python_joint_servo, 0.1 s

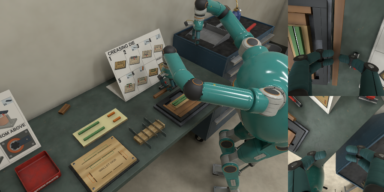R joints 116 91 -51 115 -61 113 -37, 396 -286 212, 0 0 -100, 12 -99 0, 44, tips 0 -31 130, 12 30 131, -12 30 131. L joints 123 39 -78 81 -79 92 33, 532 7 60, -2 1 -100, 80 -60 -2, 11, tips 0 15 130, 12 -13 131, -12 -13 131. Torso joints 381. Base. Camera 478 1068 921, 13 -74 -66, -98 -17 -1
right.servo_j([2.027, 1.592, -0.884, 2.006, -1.062, 1.964, -0.647])
right.gripper.move(0.044)
right.move_thumb(0.000, -0.031, 0.130)
right.move_index(0.012, 0.030, 0.131)
right.move_middle(-0.012, 0.030, 0.131)
left.servo_j([2.138, 0.682, -1.353, 1.419, -1.383, 1.613, 0.570])
left.gripper.move(0.011)
left.move_thumb(0.000, 0.015, 0.130)
left.move_index(0.012, -0.013, 0.131)
left.move_middle(-0.012, -0.013, 0.131)
torso.move(0.381)
base.move(0.000, 0.000, 0.000)

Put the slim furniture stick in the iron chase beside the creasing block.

right.servo_j([2.024, 1.593, -0.885, 2.007, -1.064, 1.962, -0.649])
left.servo_j([2.151, 0.796, -1.348, 1.674, -1.351, 1.583, 0.708])
left.gripper.move(0.000)
left.move_thumb(0.000, 0.009, 0.126)
left.move_index(0.012, -0.007, 0.128)
left.move_middle(-0.012, -0.007, 0.128)
